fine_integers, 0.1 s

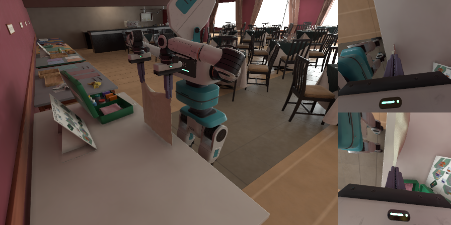R 332 -184 1140, -1 1 -100, 100 -4 -1, 2. L 345 123 1140, 0 0 -100, 100 -5 0, 2. Base. Camera 820 818 1500, -49 -73 -48, -82 58 -3
33215,-18430,113977,-22631,-21654,8,242,34518,12272,113995,22709,21699,32,241,0,0,0

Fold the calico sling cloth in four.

33176,-18985,114377,-22478,-21962,35,51,33784,11753,114395,22444,21969,-58,0,1,0,3
